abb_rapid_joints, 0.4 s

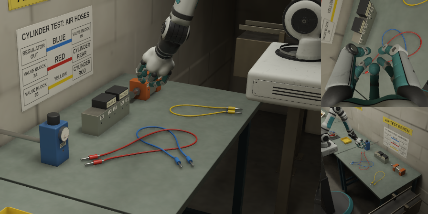R joints -1 29 133 62 -24 153, 551 -80 245, 48 -35 -80, -63 50 -59, 26, tips 0 -28 146, 27 -9 147, 8 12 146, 12 -17 94, -13 -4 146. Torso joints 912. Base. Camera -85 1477 826, 33 -87 -37, -93 -37 3
MoveAbsJ [-1.3,28.8,132.6,62.5,-24.2,153.4], vmax, fine, tool0;
g_MoveTo 26.0;
Set_thumb [0.0,-28.0,146.2];
Set_index [27.1,-8.8,146.9];
Set_middle [8.3,11.6,146.4];
Set_ring [12.1,-16.9,93.5];
Set_little [-13.4,-4.3,146.5];
Set_torso [911.5];
Set_base [0.0,0.0,0.0];

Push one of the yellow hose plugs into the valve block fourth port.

MoveAbsJ [-0.8,28.8,132.6,61.9,-23.9,153.6], vmax, fine, tool0;
g_MoveTo 26.5;
Set_thumb [0.0,-28.1,146.3];
Set_index [27.3,-8.8,146.8];
Set_middle [8.2,11.3,146.2];
Set_ring [12.2,-16.9,93.2];
Set_little [-13.5,-3.9,146.2];
Set_base [-1.6,-14.4,0.0];
